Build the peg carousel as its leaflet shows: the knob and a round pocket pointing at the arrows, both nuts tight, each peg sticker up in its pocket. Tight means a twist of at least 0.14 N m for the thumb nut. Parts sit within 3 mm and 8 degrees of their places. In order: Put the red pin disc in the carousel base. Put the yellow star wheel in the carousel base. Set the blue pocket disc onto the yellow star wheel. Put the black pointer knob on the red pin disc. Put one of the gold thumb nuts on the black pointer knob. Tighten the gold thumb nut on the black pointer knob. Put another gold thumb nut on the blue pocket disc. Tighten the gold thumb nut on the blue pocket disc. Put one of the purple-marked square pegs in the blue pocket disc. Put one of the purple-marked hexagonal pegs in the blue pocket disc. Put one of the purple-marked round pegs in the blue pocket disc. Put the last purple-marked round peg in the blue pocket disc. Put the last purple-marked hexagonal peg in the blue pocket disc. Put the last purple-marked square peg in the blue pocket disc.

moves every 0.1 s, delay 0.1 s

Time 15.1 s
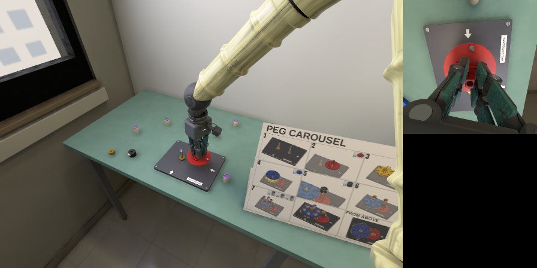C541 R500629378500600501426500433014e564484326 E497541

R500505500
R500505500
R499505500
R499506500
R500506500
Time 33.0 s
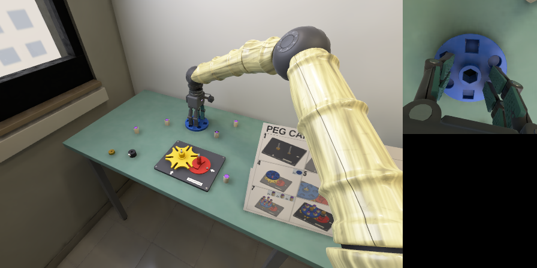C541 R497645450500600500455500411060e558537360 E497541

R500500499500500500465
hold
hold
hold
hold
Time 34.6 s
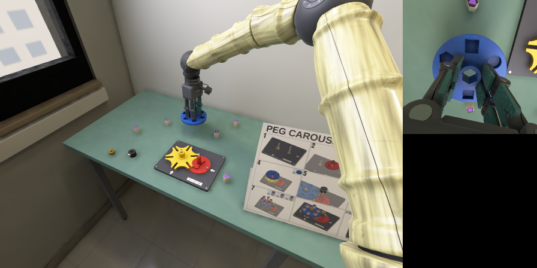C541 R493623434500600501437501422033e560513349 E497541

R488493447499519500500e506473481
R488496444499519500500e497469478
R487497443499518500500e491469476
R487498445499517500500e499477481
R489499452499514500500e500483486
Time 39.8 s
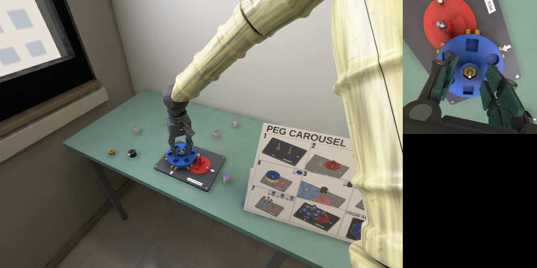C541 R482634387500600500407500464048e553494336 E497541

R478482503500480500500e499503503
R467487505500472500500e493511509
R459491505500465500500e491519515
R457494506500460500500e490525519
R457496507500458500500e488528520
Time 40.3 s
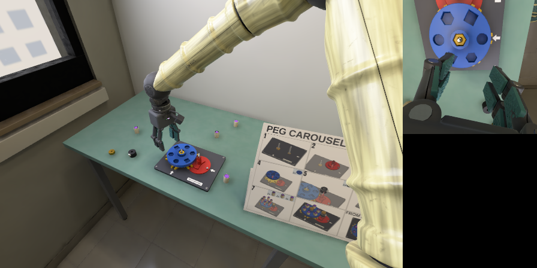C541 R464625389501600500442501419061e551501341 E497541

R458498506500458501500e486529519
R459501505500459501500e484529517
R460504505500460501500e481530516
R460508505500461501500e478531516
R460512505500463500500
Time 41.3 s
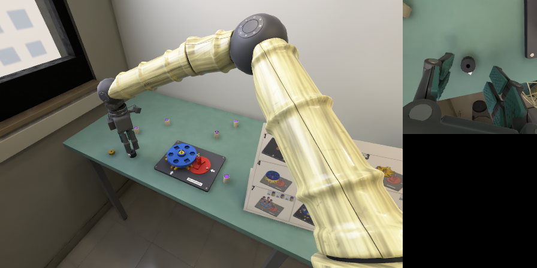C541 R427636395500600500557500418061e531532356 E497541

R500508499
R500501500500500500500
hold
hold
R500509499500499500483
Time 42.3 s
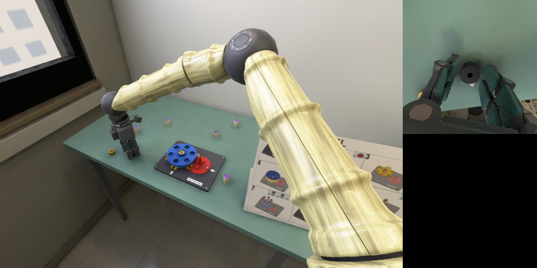C541 R427647395500600500559500420044e530537358 E497541

hold
R500501500
R500500500500499500475
hold
hold
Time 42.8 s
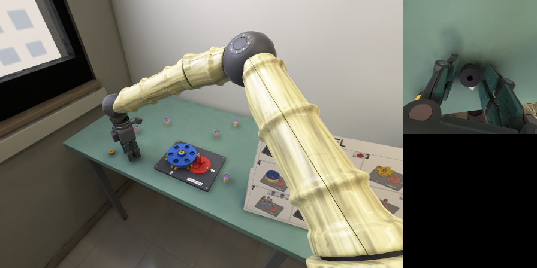C541 R427648395500600500560500420038e529539358 E497541

hold
hold
hold
R500487499
R501474499
R505470499500496500500
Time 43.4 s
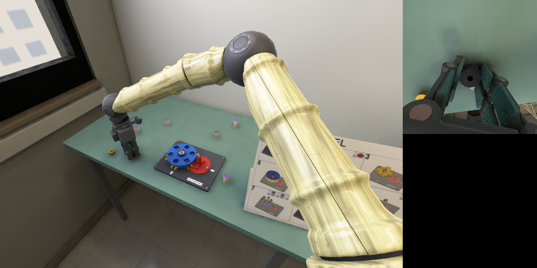C541 R427645394500600500560500420029e531536357 E497541

R510473497500491500500
R522474495500485500500e527482498
R536474493500479500500e540480498
R546476489499473500500e551484499
R552479488499468500500e558489499
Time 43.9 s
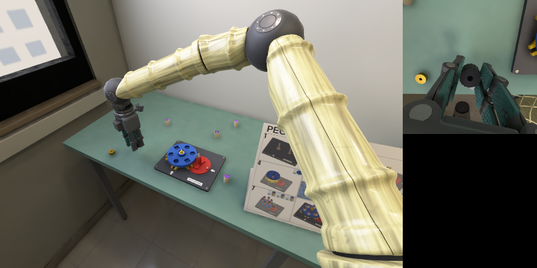C541 R439630392500600501579501439029e548526356 E497541

R557486488499464500500e562494498
R560491487499462499500
R562495486499461499500
R562498486499461499500
R561500486499463499500
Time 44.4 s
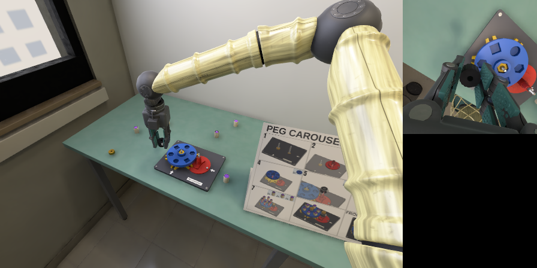C541 R470624385499600501600501503029e583526353 E497541

R559499486499467499500
R552499488499473500500
R542501490499480500500
R527508494500488499500
R514512497500494499500
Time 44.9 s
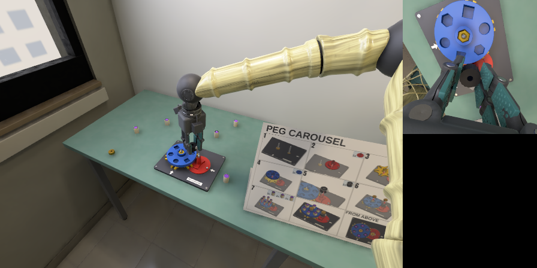C541 R497624378499600500586501551029e609530346 E497541

R505509499500497499500
hold
hold
hold
hold
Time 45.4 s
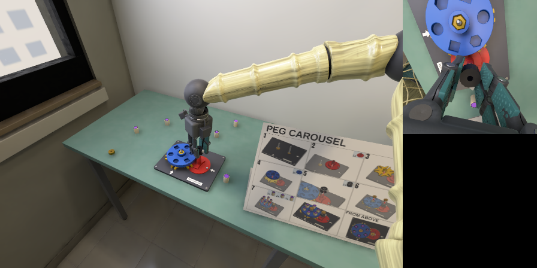C541 R500627378500600500584500554029e610531346 E497541

R499501500500503500500
R499502500500506500500
R499502500500507500500
R500502500500506500500
R500502500500506500500
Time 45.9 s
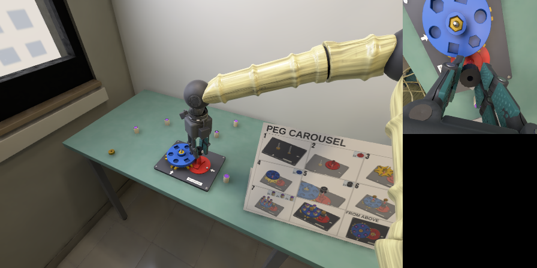C541 R500628378500600500589500547029e609531346 E497541

R499502500500506500500
R499502500500504500500
R500503500
R500505500
R500505500
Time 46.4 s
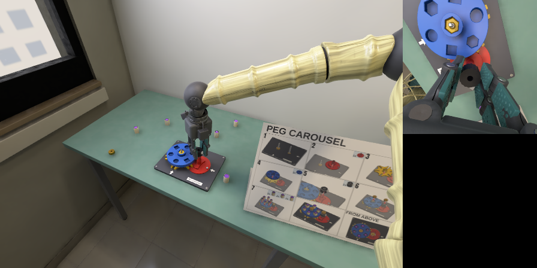C541 R500629378500600500591500541029e609531346 E497541

R499505499
R499504499
R500504500
R500505500
R500505500
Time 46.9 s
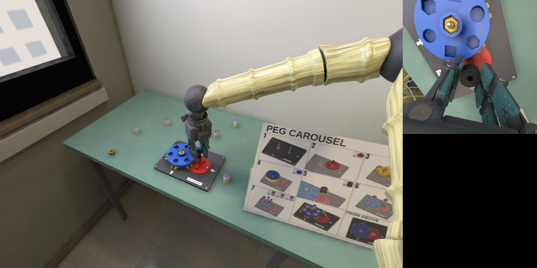C541 R500632378500600500591500541029e608532347 E497541

R500505500
R500504500
R500500500
hold
hold
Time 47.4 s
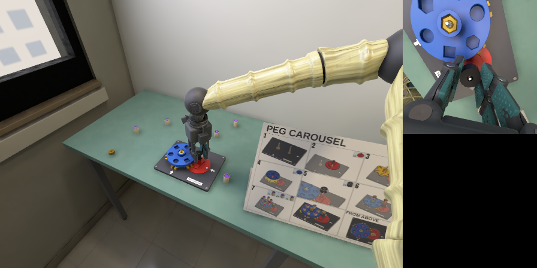C541 R500633378500600500591500541029e608533347 E497541

hold
hold
hold
R499499500
R499498500
hold
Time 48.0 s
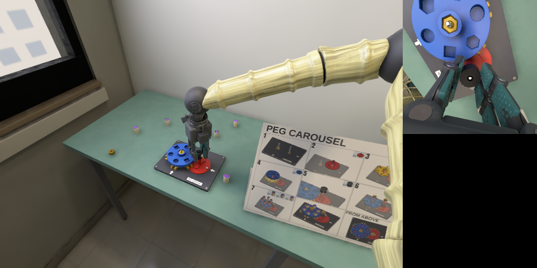C541 R500633378500600500591500541029e608533347 E497541

R500499499
hold
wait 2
R500501500
R500504500
R500505500
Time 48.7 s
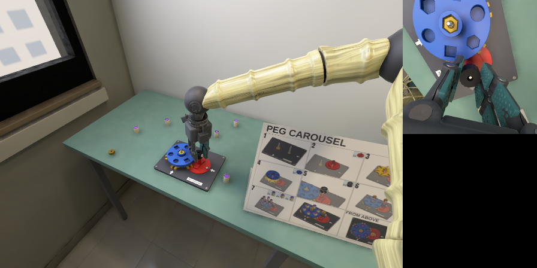C541 R500633378500600500591500541029e608532347 E497541

R499506500
R499505500
R500505500
R500505500
R499506500
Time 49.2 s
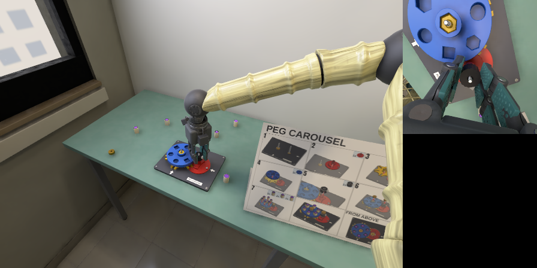C541 R500636378500600500591500541029e608534348 E497541

R499505500
hold
hold
R500500500
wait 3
R499500500500500500510
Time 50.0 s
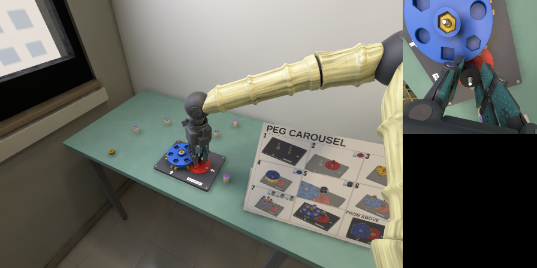C541 R500637378500600500591500541029e608534348 E497541

hold
R500500500500500500509
hold
hold
hold
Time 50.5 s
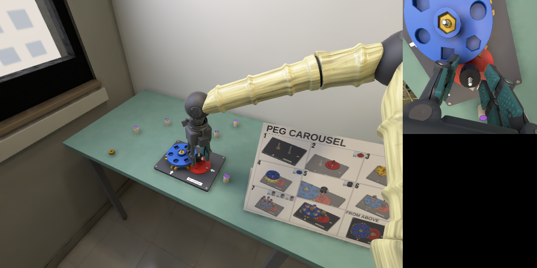C541 R500637378500600500591500541044e608535348 E497541

R499495500
R499484500
R499474500500500499497
R499471500500501499500
R499476500500502500500
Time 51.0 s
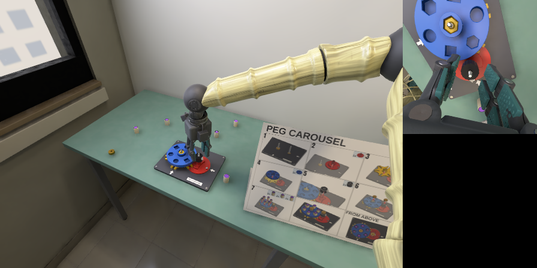C541 R499628378500600500591499541041e608530346 E497541

R500488500
hold
hold
hold
hold
hold
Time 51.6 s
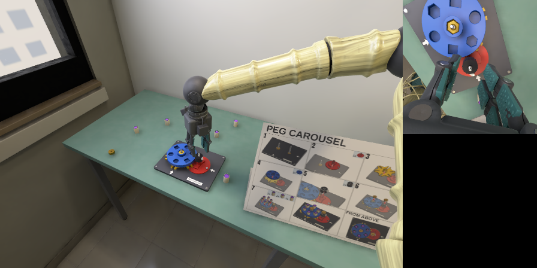C541 R499625378500600500592500540041e609529345 E497541

R499507500500501500500
R499513500500503500500
R500517500
R500517500
R499515499
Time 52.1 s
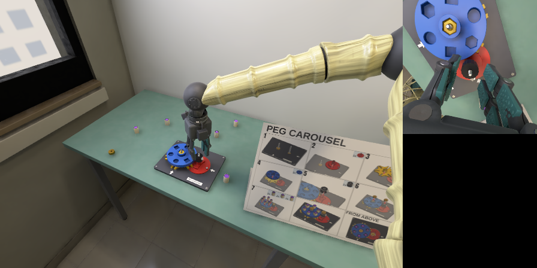C541 R500631378500600500593500537041e608531347 E497541

R499512500
R500509500
R500506500
hold
hold
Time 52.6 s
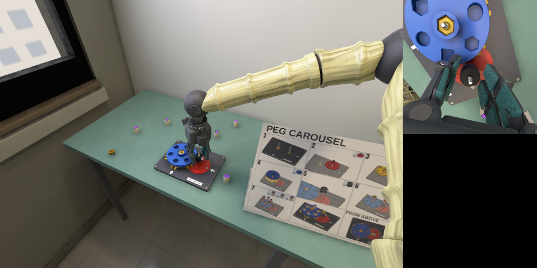C541 R499636378500600500593500537041e607533348 E497541

R500500499500500500479
hold
R500500500
hold
hold
hold
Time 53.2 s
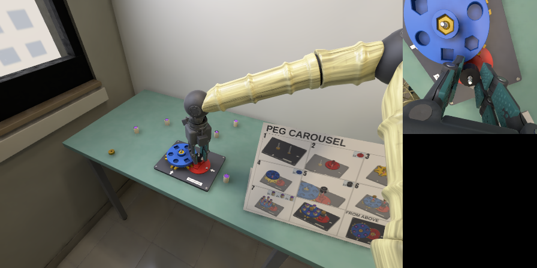C541 R500636378500600500593500537029e607534348 E497541

R499500500500495500500
R499500500500490500500
R499500500500489500500
R499499500500489500500
R499499500500491500500
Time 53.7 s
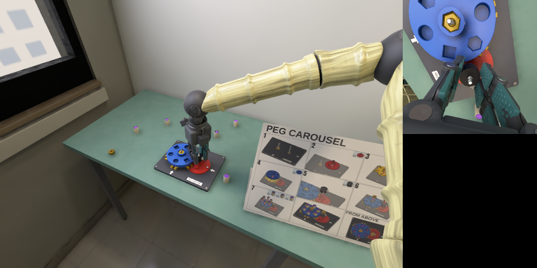C541 R499636378501600500586500551029e607534349 E497541

R499500500500494500500
hold
hold
R499500500500500501510
hold
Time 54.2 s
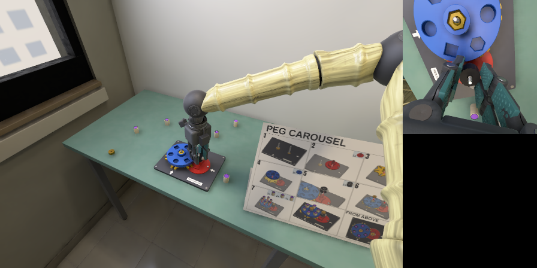C541 R500636378501600500583500555029e607535349 E497541

R499500500500500500514
hold
R500498500
R500487500
R499476500500500500506
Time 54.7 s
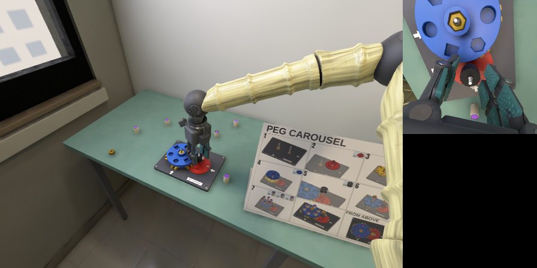C541 R499634378500600500583500555043e608534348 E497541

R496473500
R490478502
R478486505500501500500
R464493508
R451498509500501500500
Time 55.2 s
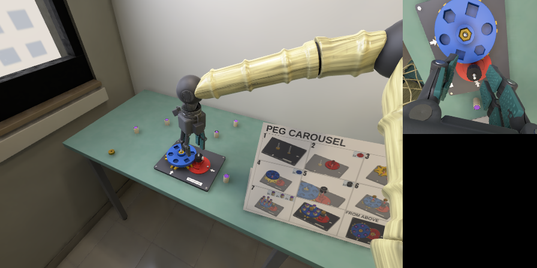C541 R492624380500600500584500555049e604530348 E497541

R443500511500502500500
R440501512500503500500
R438501512501503500500
R438501512501503500500
R437501511501503501500
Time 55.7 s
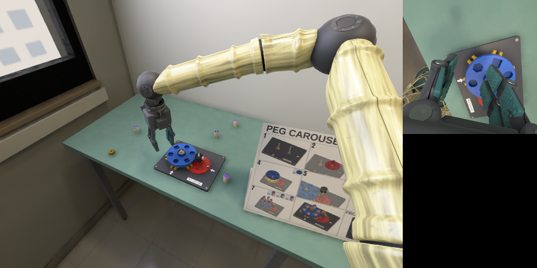C541 R461624386501600500586499551049e576531357 E497541

R437502512501503501500
R438503513501503501500
R438506512501503501500e438513500
R439508512501503500500
R442511511501502500500
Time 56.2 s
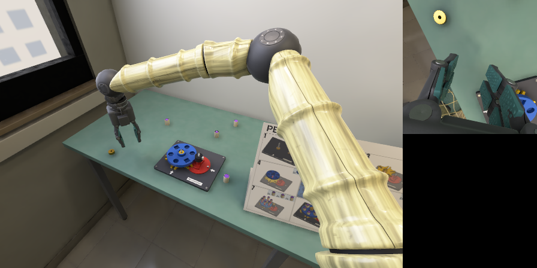C541 R428626392501600499589500546049e543537360 E497541

R446513511501502501500
R456514509
R467514507501501501500
R482517504
R494519502
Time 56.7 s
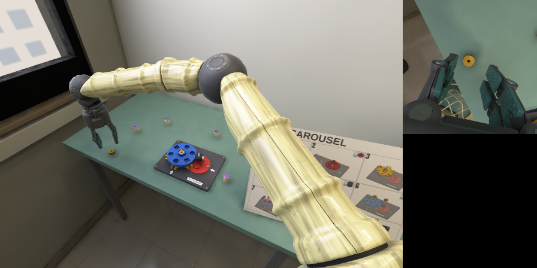C541 R404633397501600499590500544049e515549357 E497541

R500513501
hold
hold
hold
hold
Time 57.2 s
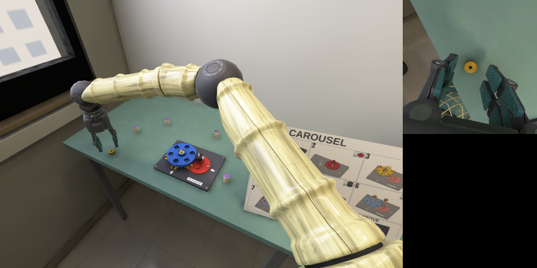C541 R403637397500600500590500544049e513553357 E497541

R501500500
R501500500
hold
hold
hold
R500509500500500500489
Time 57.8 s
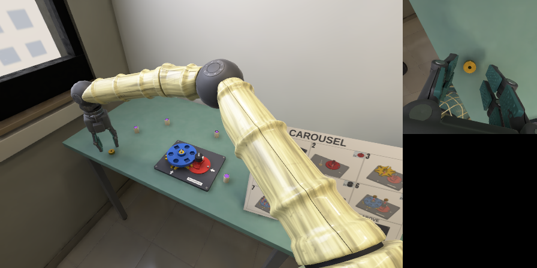C541 R404637398500600500590500544049e514553357 E497541

R500518500e497506500
R500521499
R500518499
R501513499
R501508500
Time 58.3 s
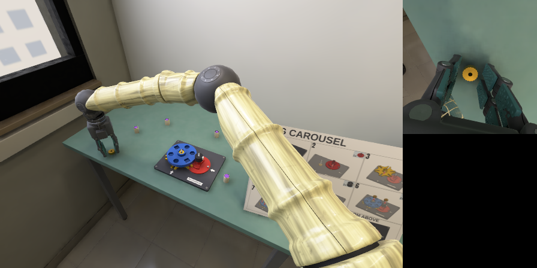C541 R404646397500600499590500544038e513556358 E497541

R500504500
hold
hold
R500500501500500500475
hold
hold
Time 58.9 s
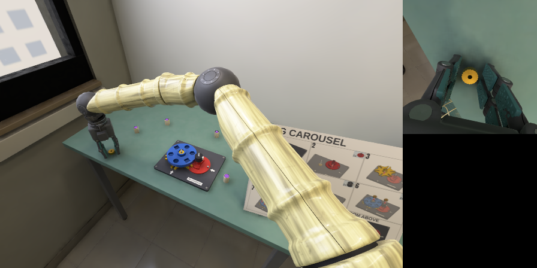C541 R404648398500600500590500544030e512558358 E497541

hold
hold
hold
R500488499
R501476499
R504472499
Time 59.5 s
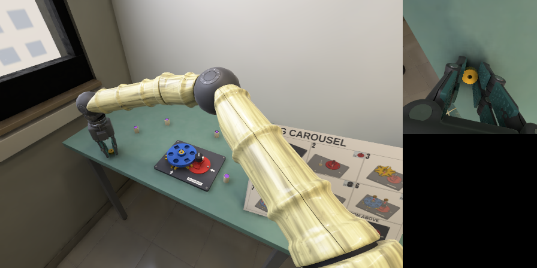C541 R404645397500600500590500544022e513555357 E497541

R508475498
R518478497500499500500
R530478495500497500500
R543478492500496500500
R551478490499496500500e552474505
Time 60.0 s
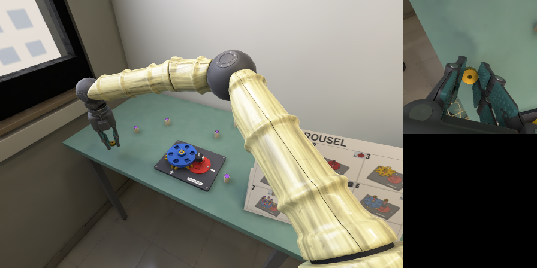C541 R412633396500600501589500545022e523547359 E497541

R555482489499496500500e555475503
R556486489499496499500e556478500
R558490489499495499500
R559493489499495499500
R560497488499495499500
